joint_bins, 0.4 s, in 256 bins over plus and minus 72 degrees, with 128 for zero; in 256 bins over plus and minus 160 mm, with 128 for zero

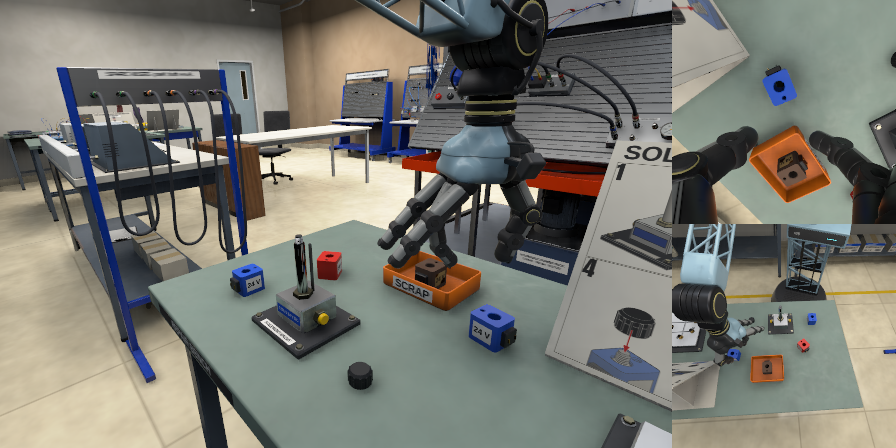R joints 25 62 41 58 -37 71 -154, 930 -106 920, 0 0 -100, -96 27 0, 57, tips 0 -41 175, 30 124 157, 0 39 178, -30 125 157. Torso joints 470. Camera 574 -483 1135, 34 88 -33, 93 -37 -4

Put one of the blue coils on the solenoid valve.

133 130 133 127 123 130 99 96 128 128 128 128 128 128 128 128 128 128 128 128 128
